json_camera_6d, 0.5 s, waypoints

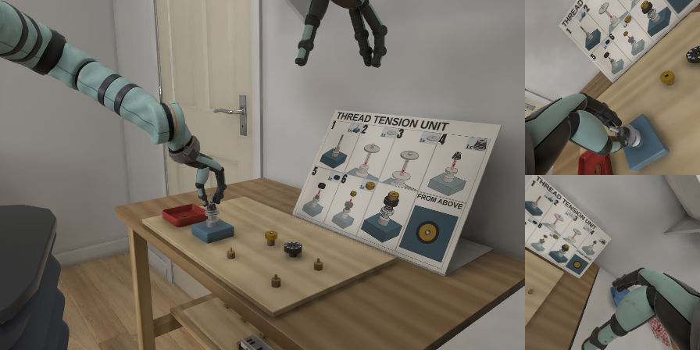R 94 -147 521, 0 97 24, 94 -9 34, 81, tips 13 -10 103, 18 89 104, 3 89 105. L -112 54 906, 0 97 24, -68 18 -71, 16, tips 13 -25 105, 19 -53 106, 5 -54 105. Base. Camera 367, -1 -97 -24
{"right": {"position": [0.094, -0.147, 0.521], "rotation": [-0.347, -0.227, 0.910, 0.938, -0.087, 0.336], "gripper": 0.081, "thumb": [0.013, -0.010, 0.103], "index": [0.018, 0.089, 0.104], "middle": [0.003, 0.089, 0.105]}, "left": {"position": [-0.112, 0.054, 0.906], "rotation": [0.731, 0.162, -0.663, -0.682, 0.179, -0.709], "gripper": 0.016, "thumb": [0.013, -0.025, 0.105], "index": [0.019, -0.053, 0.106], "middle": [0.005, -0.054, 0.105]}, "base": [0.000, 0.000, 0.000]}

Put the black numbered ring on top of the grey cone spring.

{"right": {"position": [0.094, -0.147, 0.521], "rotation": [-0.347, -0.227, 0.910, 0.938, -0.088, 0.336], "gripper": 0.081, "thumb": [0.013, -0.010, 0.103], "index": [0.018, 0.089, 0.104], "middle": [0.003, 0.089, 0.105]}, "left": {"position": [-0.084, 0.026, 0.881], "rotation": [0.731, 0.162, -0.663, -0.682, 0.179, -0.709], "gripper": 0.044, "thumb": [0.013, -0.011, 0.105], "index": [0.019, -0.067, 0.106], "middle": [0.005, -0.068, 0.105]}, "base": [0.000, 0.000, 0.000]}
